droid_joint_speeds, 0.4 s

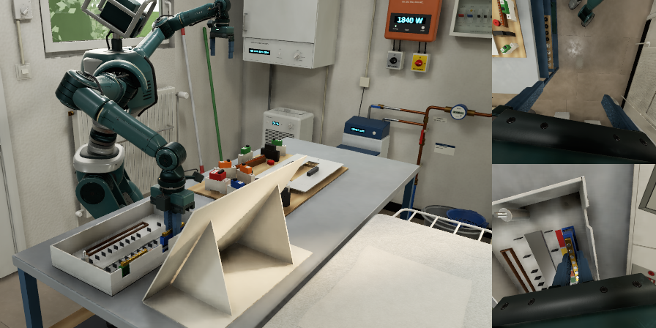R joints 54 110 -85 89 -76 61 -73, 213 -656 46, 0 0 -100, 74 -67 0, 13. L joints 139 51 -114 81 -63 110 -117, 447 343 392, 0 0 -100, -57 82 0, 110. Torso joints 423. Base. Camera 210 -1740 624, 16 93 -34, 99 -16 4

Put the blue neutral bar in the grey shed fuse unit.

[0.11, 0.01, -0.04, 0.01, -0.05, 0.06, 0.01, 0.94, 0.00, 0.01, 0.00, 0.01, 0.00, -0.01, 0.00, 0.00, 0.003, 0.000, 0.000, 0.000]
